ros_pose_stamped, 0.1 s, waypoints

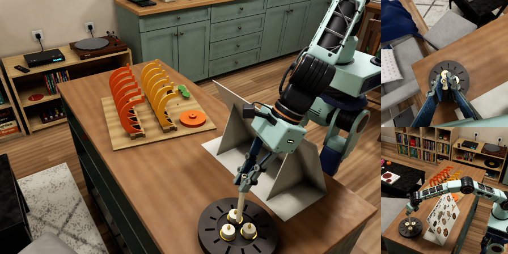R 722 263 208, 41 -11 -91, -25 -97 0, 13. Base. Camera 1102 606 716, -45 -68 -58, -83 55 0
pose: {position: {x: 0.7224, y: 0.2631, z: 0.2084}, orientation: {x: 0.969, y: -0.121, z: 0.216, w: 0.028}}
gripper: {position: 0.0127}
base: {forward: 0.0000, left: 0.0000, turn_left: 0.000}

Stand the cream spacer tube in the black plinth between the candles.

pose: {position: {x: 0.7226, y: 0.2616, z: 0.1743}, orientation: {x: 0.969, y: -0.121, z: 0.214, w: 0.027}}
gripper: {position: 0.0001}
base: {forward: -0.0005, left: -0.0005, turn_left: 0.000}
